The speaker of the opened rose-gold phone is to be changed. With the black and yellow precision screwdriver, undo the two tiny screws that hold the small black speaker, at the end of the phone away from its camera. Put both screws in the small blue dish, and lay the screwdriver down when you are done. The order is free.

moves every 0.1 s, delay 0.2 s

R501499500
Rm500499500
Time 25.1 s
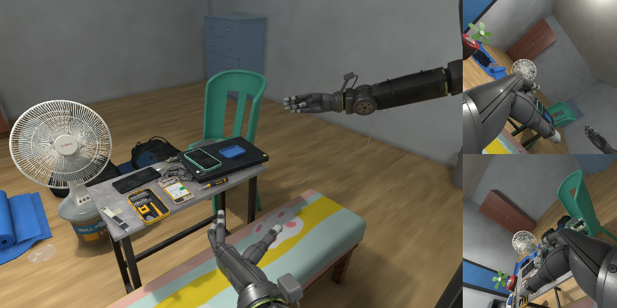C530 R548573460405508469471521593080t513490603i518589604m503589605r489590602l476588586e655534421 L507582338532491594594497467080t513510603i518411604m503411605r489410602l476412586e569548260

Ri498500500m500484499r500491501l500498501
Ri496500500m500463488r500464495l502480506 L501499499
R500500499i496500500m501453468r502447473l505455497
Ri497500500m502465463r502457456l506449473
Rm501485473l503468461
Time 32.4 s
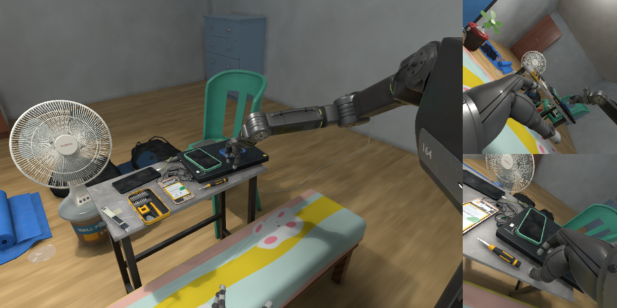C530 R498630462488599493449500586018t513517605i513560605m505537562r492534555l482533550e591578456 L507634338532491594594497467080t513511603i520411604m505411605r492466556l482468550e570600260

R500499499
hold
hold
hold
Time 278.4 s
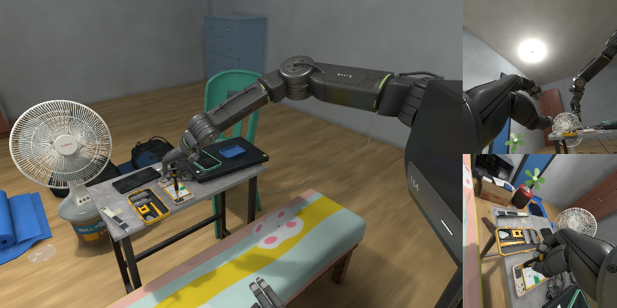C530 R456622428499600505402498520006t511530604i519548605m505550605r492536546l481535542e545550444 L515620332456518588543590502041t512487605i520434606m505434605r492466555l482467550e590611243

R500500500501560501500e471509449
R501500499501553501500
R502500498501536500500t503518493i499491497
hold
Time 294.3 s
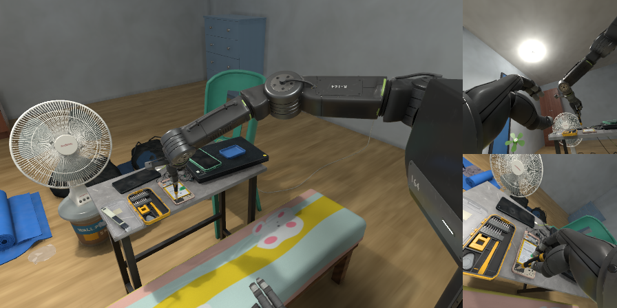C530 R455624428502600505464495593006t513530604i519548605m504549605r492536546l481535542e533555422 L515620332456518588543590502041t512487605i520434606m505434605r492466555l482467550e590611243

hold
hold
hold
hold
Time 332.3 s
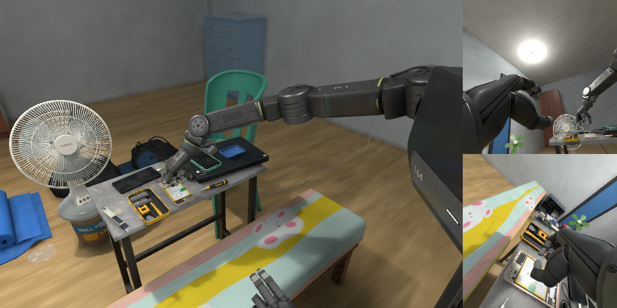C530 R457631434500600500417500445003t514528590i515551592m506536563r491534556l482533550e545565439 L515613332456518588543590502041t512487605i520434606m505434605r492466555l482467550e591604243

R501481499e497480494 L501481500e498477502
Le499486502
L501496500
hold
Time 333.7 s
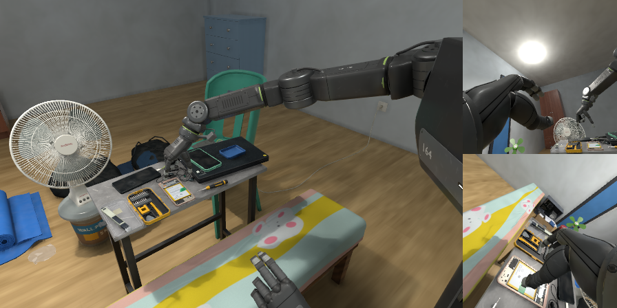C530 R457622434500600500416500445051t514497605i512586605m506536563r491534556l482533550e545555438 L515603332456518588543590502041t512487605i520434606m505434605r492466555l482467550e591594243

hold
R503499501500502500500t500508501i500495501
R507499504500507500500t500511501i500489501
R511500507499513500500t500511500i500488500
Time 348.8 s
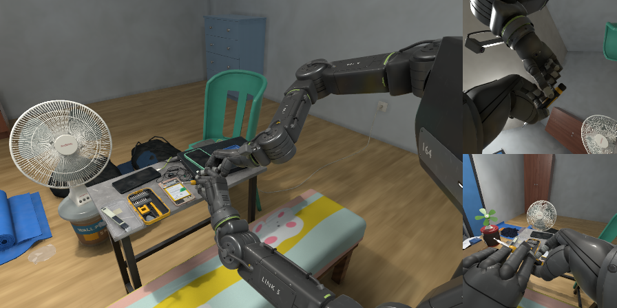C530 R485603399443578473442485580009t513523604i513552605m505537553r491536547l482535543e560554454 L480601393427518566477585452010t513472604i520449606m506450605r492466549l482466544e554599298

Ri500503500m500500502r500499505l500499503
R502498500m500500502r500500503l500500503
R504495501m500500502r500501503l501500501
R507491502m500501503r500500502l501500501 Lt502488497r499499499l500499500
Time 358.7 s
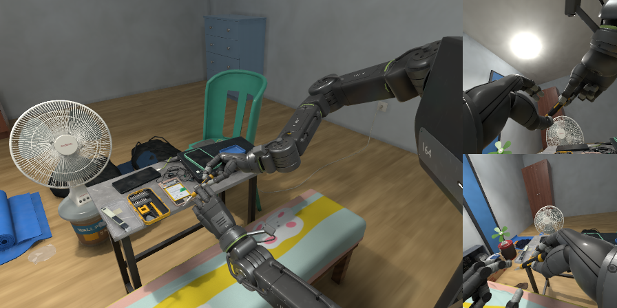C530 R485603399429557459442485580006t512530604i520549605m505549604r491536547l482535542e572565457 L485605384455520587543590502040t513487604i520434605m505434605r491466556l482467550e559602292

R481495523507506481500 L532495444
R479495525508507479500 L532497444
R478494526508508478500 L532498444
R478494526508508478500e473481490 L532498444
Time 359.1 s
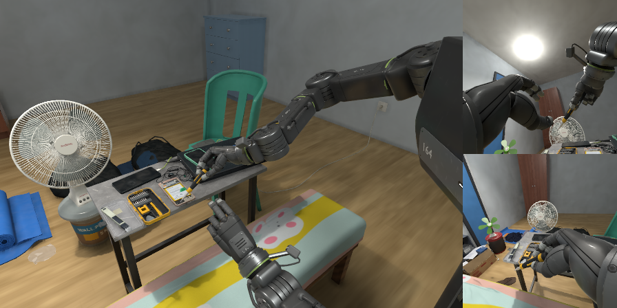C530 R479603406438571467444490582006t512530604i520549605m505549604r491536547l482535542e569562457 L495604366455520587543590502040t513487604i520434605m505434605r491466556l482467550e570605275

R478494525508508478500 L532498443
R477495526508508478500 L531498445
R477495526508507477500e467477481 L529498448
R477495526508507477500e465471478 L524499456
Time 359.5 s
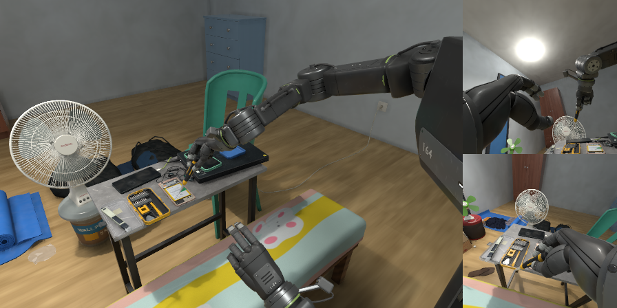C530 R472602415455587479450495586006t512530604i520549605m505549604r491536547l482535542e561556454 L506603348455520587543590501040t513487604i520434605m505434605r491466556l482467550e580601257

R477495526508507478500e464469474 L519499466
R478495526509508479500e463472468 L512499479
R479495526508507480500e465475465
R482495522507506483500e470480465 L503500496
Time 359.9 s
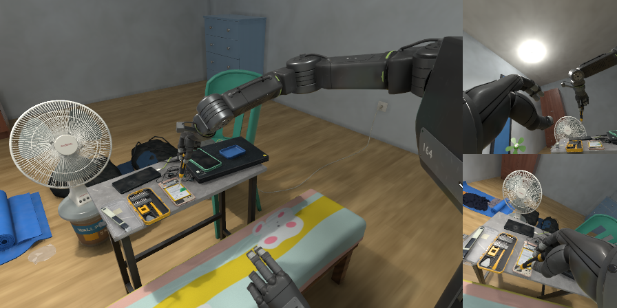C530 R465602424479597490457500590006t512531604i520549605m505549604r491536547l482535542e550548447 L514603334455520587543590502040t513487604i520434605m505434605r491466556l482467550e588594244

R485495518506505487500e475485467
R491496511504503492500e484494477
Re493498488
hold
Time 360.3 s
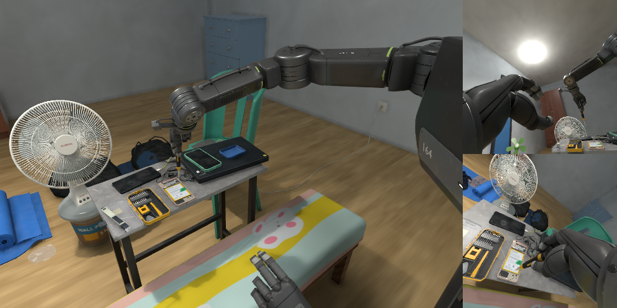C530 R459601432498600499463501593005t512531604i520549605m505549604r491536547l482535542e540540436 L515603332455519587543590502040t513487604i520434605m505434605r491466556l482467550e589592242

hold
hold
hold
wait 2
L501500501
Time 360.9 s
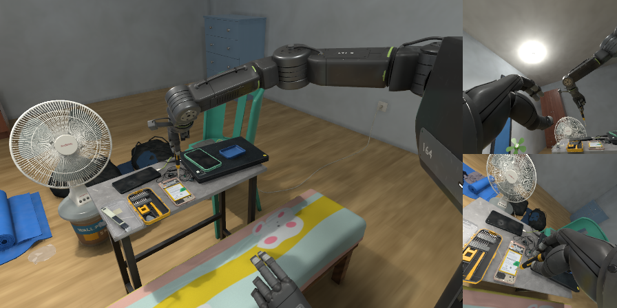C530 R458600432500600500463500593006t512531604i520549604m505549604r491536547l482535542e538540434 L515603332455519587543590502040t513487604i520434605m505434605r491466556l482467550e589592242

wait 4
R501504499e499505498 L501504500e497504499
R501512500e499513498 L501512500e497512499
R501522500e499522498 L501522500e498521500
R501529500e499528498 L500530500e499527502
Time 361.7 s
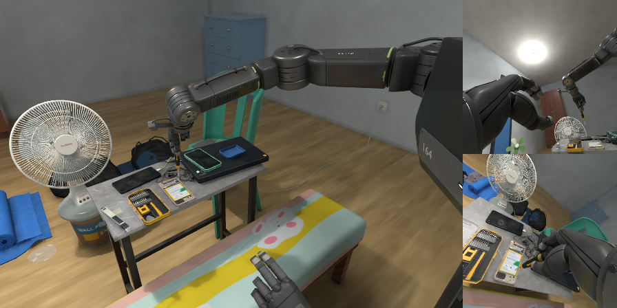C530 R458601432500600500463500593006t512531604i520549604m505549604r491536547l482535542e538540434 L515604332455519587543590502040t513487604i520434605m505434605r491466556l482467550e589593242

R501530500t502516494i498490496m500491496r500501500e499530497 L500531500e499528502
R501528500e499529498 L501529500e499527501
R501526500e499528498 L501526500e499526500
R502522500e499525499 L501522500e500525499
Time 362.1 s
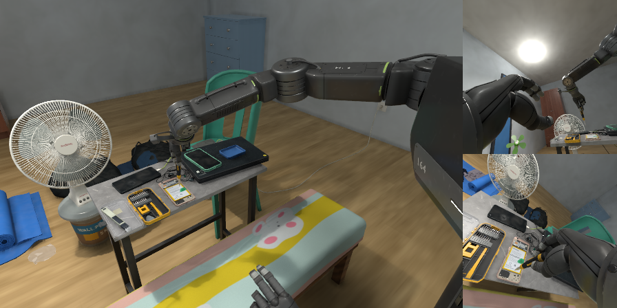C530 R458611432500600500463500593006t512530604i520548604m505549604r491536547l482535542e538548433 L514613332455519587543590502040t513487604i520434605m505434605r491466556l482467550e589600242

R502514500e499518500 L501514500e500520498
hold
hold
hold
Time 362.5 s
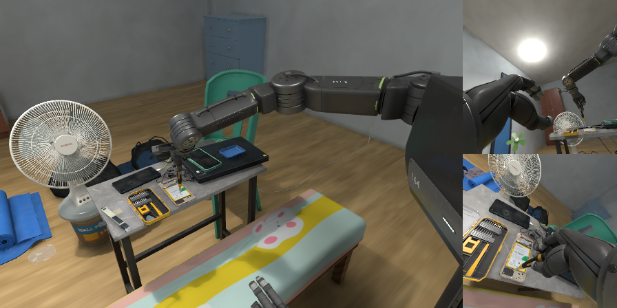C530 R458618432500600500464500593006t512530604i520548604m505549604r491536547l482535542e538556433 L515620332455519587543590502040t513487604i520434605m505434605r491466556l482467550e589609242

hold
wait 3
R501506499505500499500
R500511498509500498500e489502482
R500511497509500498500
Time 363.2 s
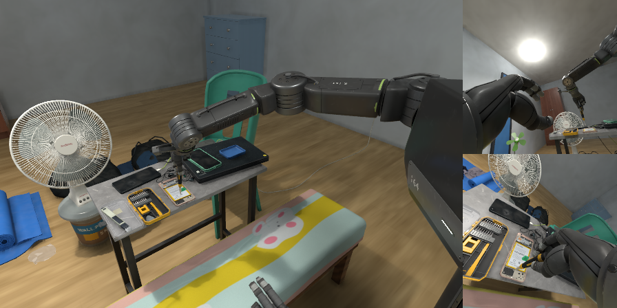C530 R459618432500600500464500593006t512530604i520548604m505549604r491536547l482535542e538557434 L515620332455519587543590502040t513487604i520434605m505434605r491466556l482467550e589610242

hold
hold
hold
hold
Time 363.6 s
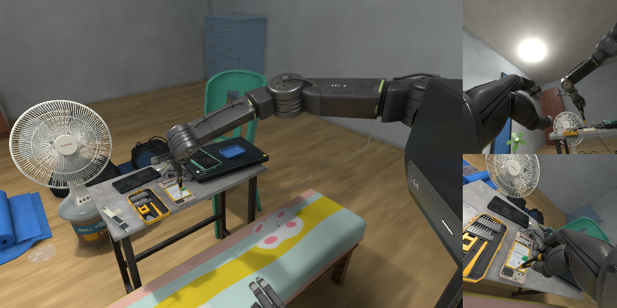C530 R458621432502600509463493593006t512530604i520548604m505549604r491536547l482535542e536557429 L515620332455519587543590502040t513487604i520434605m505434605r491466556l482467550e589610242

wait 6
R502499501
hold
hold
hold
hold
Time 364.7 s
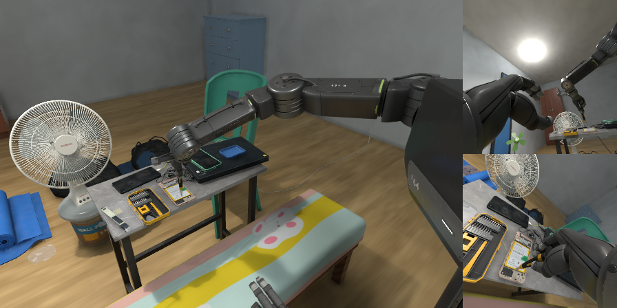C530 R459621432502600509463492593006t512530604i520548604m505549604r491536547l482535542e536557429 L515620332455519587543590502040t513487604i520434605m505434605r491466556l482467550e589610242

R501501500
R502503500e499499498
R502503500e498497497
R501502500e496496495
R501502500e496497495
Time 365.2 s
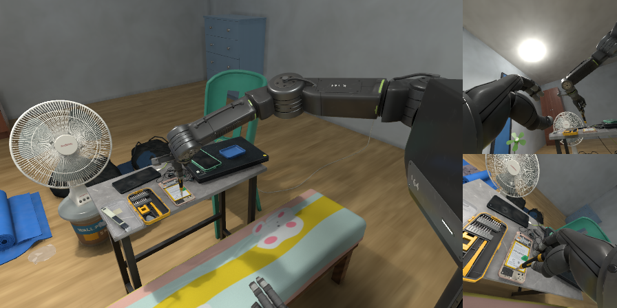C530 R459622432502600509463492593006t512530604i520548604m505549604r491536547l482535542e536557429 L515620332455519587543590502040t513487604i520434605m505434605r491466556l482467550e589610242

R501502500e497498496
hold
R501502501
hold
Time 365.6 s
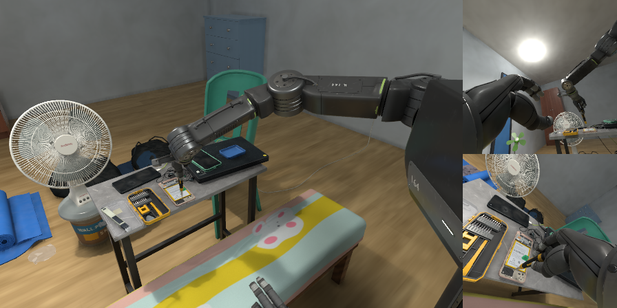C530 R459622432502600509463492593006t512530604i520548604m505549604r491536547l482535542e536555428 L515620332455519587543590502040t513487604i520434605m505434605r491466556l482467550e589610242

hold
hold
hold
hold
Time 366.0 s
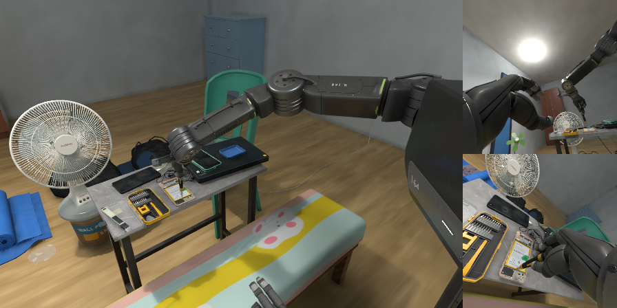C530 R459622432502600509463492593006t512530604i520548604m505549604r491536547l482535542e535555428 L515620332455519587543590502040t513487604i520434605m505434605r491466556l482467550e589610242

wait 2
R501499500
R501496500e498496498
Re499494498
R501497499
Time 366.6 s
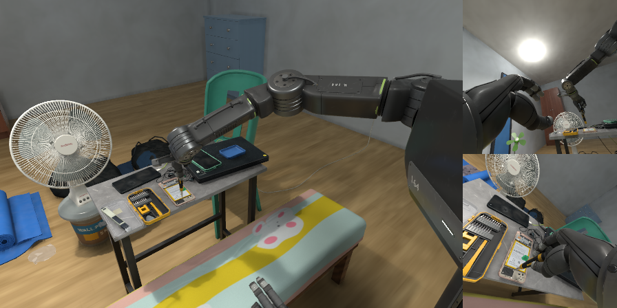C530 R459622432502600509463492593006t512530604i520548604m505549604r491536547l482535542e535555428 L515620332455519587543590502040t513487604i520434605m505434605r491466556l482467550e589610242

hold
hold
hold
hold
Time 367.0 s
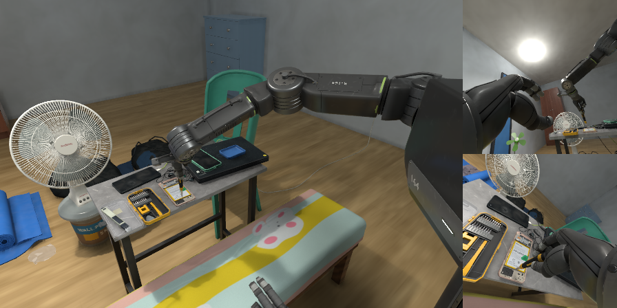C530 R459622432502600509463492593006t512530604i520548604m505549604r491536547l482535542e535554428 L515620332455519587543590502040t513487604i520434605m505434605r491466556l482467550e589609242

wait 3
R501500500
R501501501
hold
R501502500
R501502500
hold
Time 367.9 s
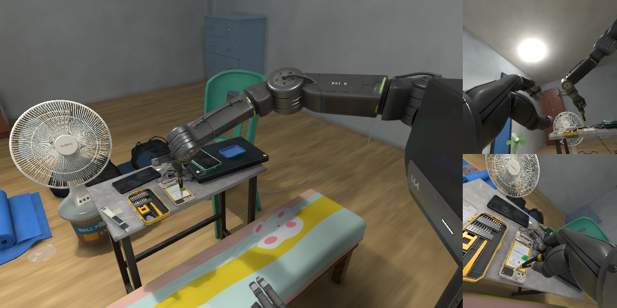C530 R459622432502600509463492593006t512530604i520548604m505549604r491536547l482535542e535554428 L515620332455519587543590502040t513487604i520434605m505434605r491466556l482467550e589609242

hold
Ri498491497m500491495
hold
hold
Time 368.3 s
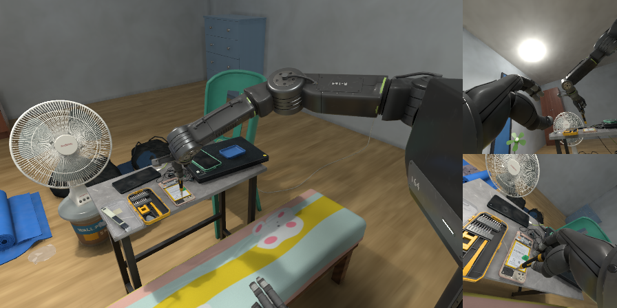C530 R459622432502600509463492593006t512530604i520548604m505549604r491536547l482535542e535554428 L515620332455519587543590502040t513487604i520434605m505434605r491466556l482467550e589609242

R501501500500486500500e505492511
R502501500500471500500
R503501501500460499500
R503501501500456499500
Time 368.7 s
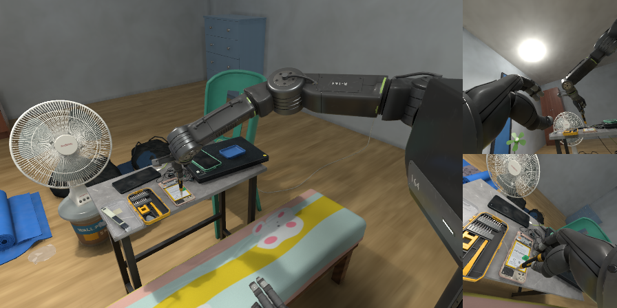C530 R458622432502600509460492591006t513530604i520548605m506549604r491536547l482535542e535554429 L515620332455519587543590502040t513487604i520434605m505434605r491466556l482467550e589609242

R503501501499455500500
R503501501499455500500
R503501501499455500500e523496527
R503501501499454500500
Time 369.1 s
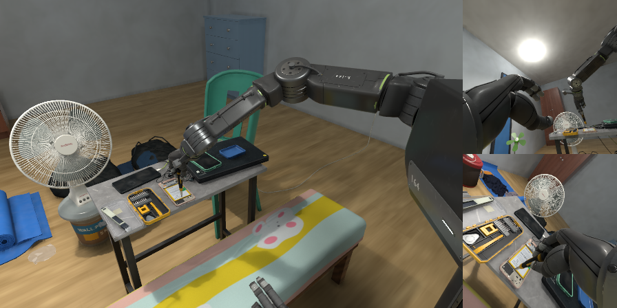C530 R459622432498600510423492563006t513530604i520548605m506549604r491536547l482535542e542550440 L515620332455519587543590502040t513487604i520434605m505434605r491466556l482467550e589610242

R503501501499454500500
R502501501499454500500e514507516
R501501502500456501500
R500501503500458501500
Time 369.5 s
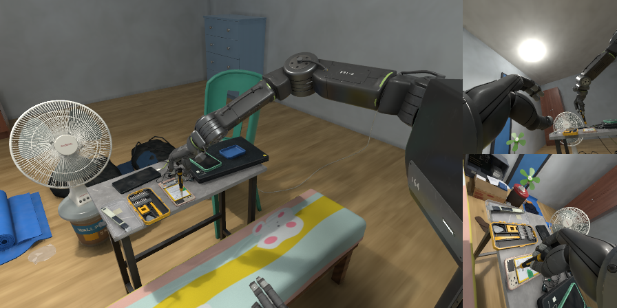C530 R459622432495600507402494516006t514530604i520549605m506548604r491536547l482535542e549548448 L515620332455519587543590502040t513487604i520434605m505434605r491466556l482467550e589610242

R499501503500458501500
R500500502499456501500t498517494i498490496
R500501502498454501500
R501500501498455501500
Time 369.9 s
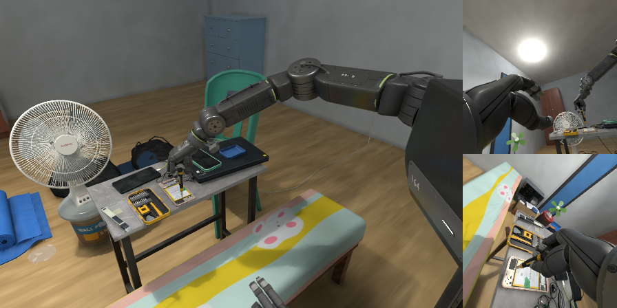C530 R459622433493600504406495468006t515530604i520549605m506548604r491536547l482535542e552554451 L515620332455519587543590502040t513487604i520434605m505434605r491466556l482467550e589610242

R502498499498465501500
R502495498498481501500
R501494499499507500500e505493506
R501495499500532500500e518480523
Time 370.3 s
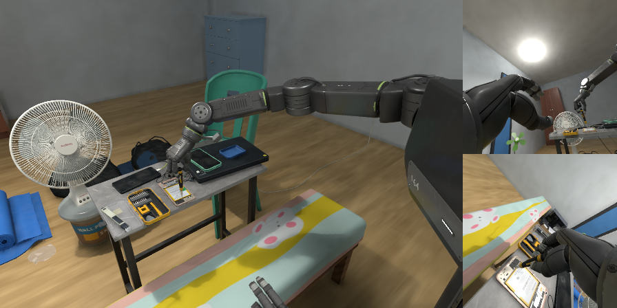C530 R459622433492600499432494427006t513529604i520548605m506548604r491536547l482535542e548564445 L515620332455519587543590502040t513487604i520434605m505434605r491466556l482467550e589610242

R502497498500545500500
R503498497499547501500
R503499496499545501500t502518493i499492497m499492496
R502499496499544501500e497476500
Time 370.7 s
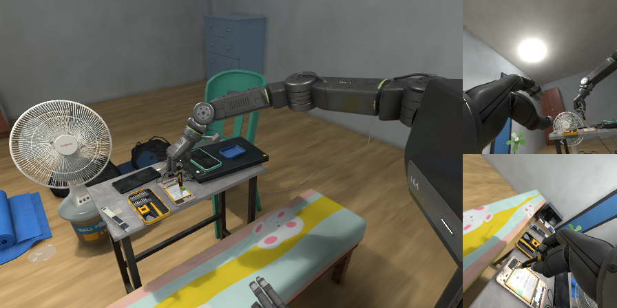C530 R459621434493600502417495444006t511529604i520547604m506549604r491536547l482535542e551559450 L515620332455519587543590502040t513487604i520434605m505434605r491466556l482467550e589609242

R501498497499544501500e495491497
R499498498499548501500
R498497499500553502500
R498497499501558501500e476502474
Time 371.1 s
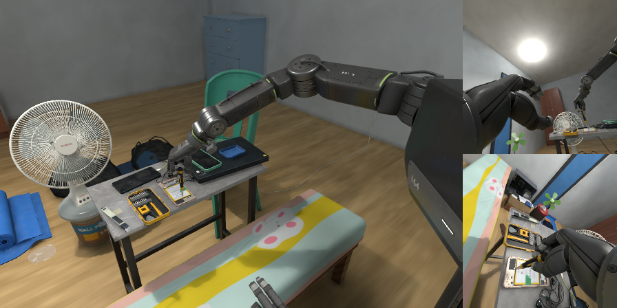C530 R460622433495600505400495492005t511530604i521547604m505549604r491536547l482535542e552550451 L515620332455519587543590502040t513487604i520434605m505434605r491466556l482467550e589610242

R498497499501560501500t503517493
R498498499501561500500e466504456
R499500500501562500500e464507447
R500500499501553499500e467505446
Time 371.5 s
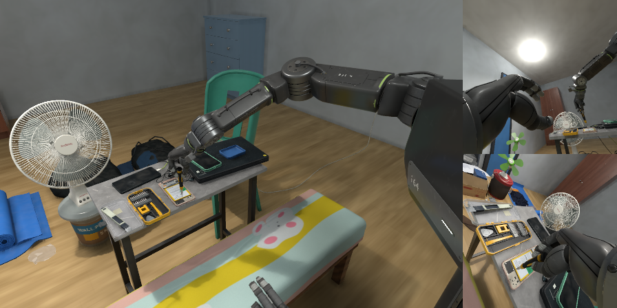C530 R459621432498600507415494552005t511530604i521547605m505549604r491536547l482535542e546551445 L515620332455519587543590502040t513487604i520434605m505434605r491466556l482467550e589610242

R501499498501534499500
R502499498501517499500
hold
Rt504517494i497492496
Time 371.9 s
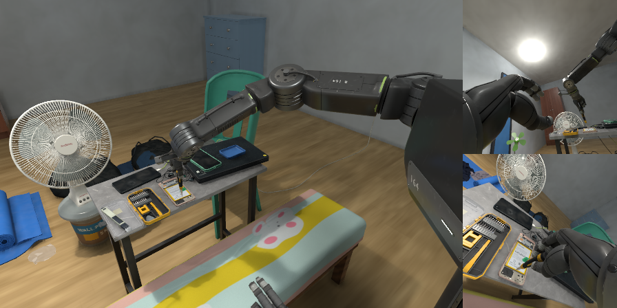C530 R458621433502600507459494591005t512530604i521547605m505549604r491536547l482535542e536552429 L515620332455519587543590502040t513487604i520434605m505434605r491466556l482467550e589610242

hold
hold
hold
hold
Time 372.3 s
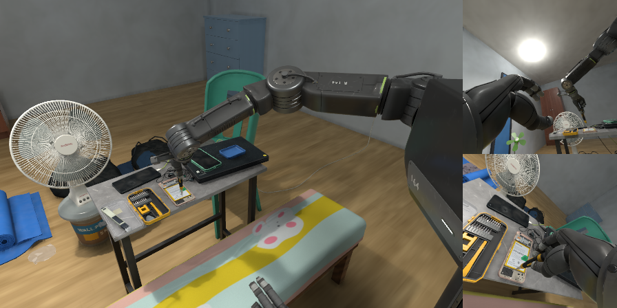C530 R458621432503600508464494593006t513530604i520548604m505549604r491536547l482535542e535553427 L515620332455519587543590502040t513487604i520434605m505434605r491466556l482467550e589609242

hold
R501499498
R501499496
hold
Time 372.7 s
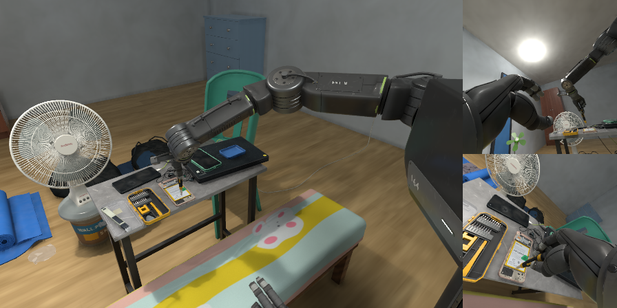C530 R458621432503600508464494593006t513530604i520549604m505549604r491536547l482535542e535553427 L515620332455519587543590502040t513487604i520434605m505434605r491466556l482467550e589609242

hold
hold
hold
hold
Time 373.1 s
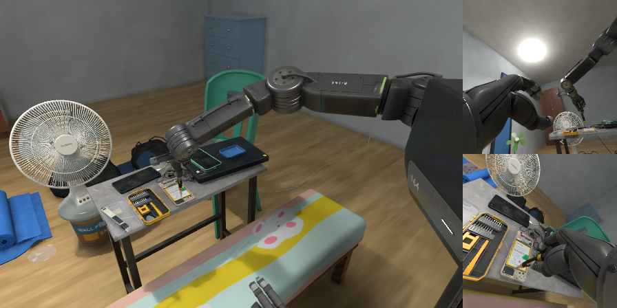C530 R458621431503600508464494593006t513530604i520549604m505549604r491536547l482535542e535553427 L515620332455519587543590502040t513487604i520434605m505434605r491466556l482467550e589609242

Rt501517493i498490496
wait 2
R502500500
R503501501
R503502501
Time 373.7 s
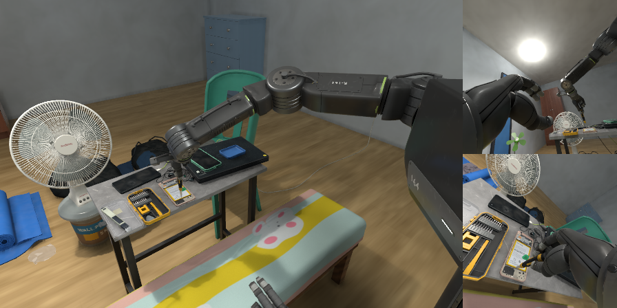C530 R458621431503600508464494593006t513530604i520548604m505549604r491536547l482535542e535553427 L515620332455519587543590502040t513487604i520434605m505434605r491466556l482467550e589609242

R502502500
R502502500
R501502500
hold
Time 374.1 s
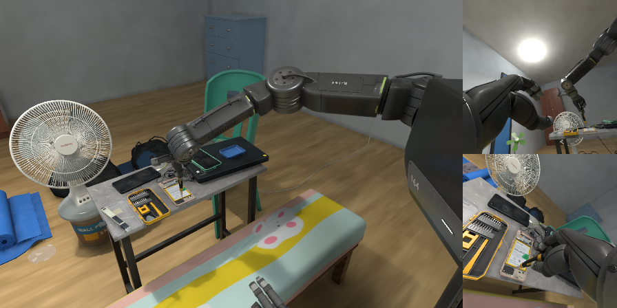C530 R459622432503600508464494593006t513530604i520548604m505549604r491536547l482535542e535553427 L515620332455519587543590502040t513487604i520434605m505434605r491466556l482467550e589609242

hold
hold
hold
hold
